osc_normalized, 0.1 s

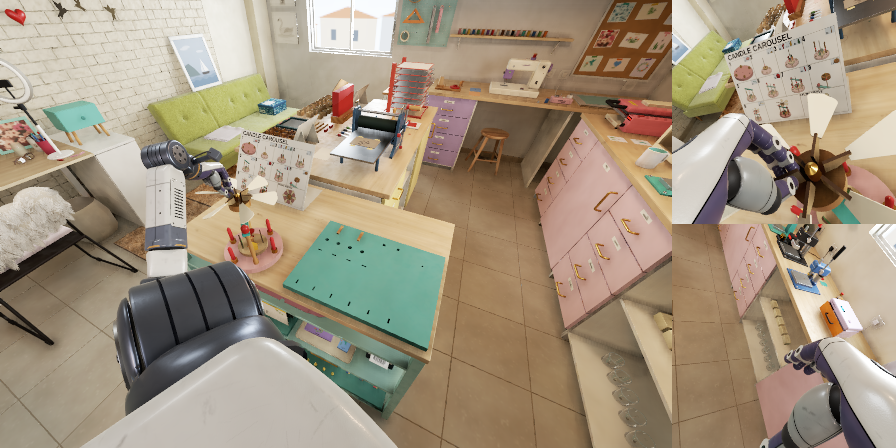R 514 -137 423, 0 0 -100, 96 -29 0, 96, tips 15 -12 123, 21 106 124, 4 106 125, -13 107 122, -28 104 102. L 242 778 278, 20 -6 -98, -60 -80 -7, 0, tips 15 -39 123, 23 -52 125, 6 -53 124, -10 -43 56, -22 -42 51. Head 51 42. Camera 103 65 721, 47 58 -67, 77 -63 0

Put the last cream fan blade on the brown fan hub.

[0.000, 0.000, 0.000, 0.000, 0.000, 0.000, -1.00, 0.000, 0.000, 0.000, 0.000, 0.000, 0.000, 0.000, 0.000, 0.000, 0.000, 0.000, 0.000, 0.000, 0.000, 0.000, 0.001, 0.000, -0.014, 0.000, 0.000, 0.000, 1.00, 0.000, 0.000, 0.000, 0.000, 0.000, 0.000, 0.000, 0.000, 0.000, 0.000, 0.000, 0.000, 0.000, 0.000, 0.000, 0.000, 0.000]
